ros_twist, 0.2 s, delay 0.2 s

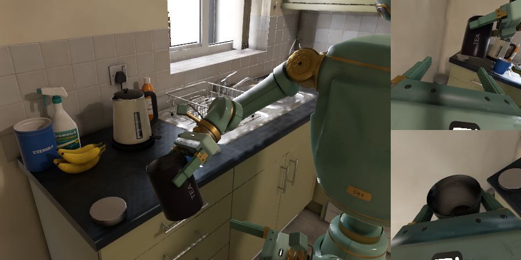R 549 -302 205, 87 -5 -49, -23 -93 -30, 95. L 552 -125 122, 34 -94 0, -94 -34 0, 110. Camera 917 150 592, -64 -64 -43, -70 71 0

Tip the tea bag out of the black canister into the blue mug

right_twist: {linear: {x: -0.074, y: -0.097, z: -0.008}, angular: {x: 0.51, y: 0.05, z: -0.84}}
right_gripper: {position: 0.085}
left_twist: {linear: {x: 0.000, y: 0.002, z: -0.001}, angular: {x: 0.00, y: 0.00, z: 0.00}}
left_gripper: {position: 0.110}
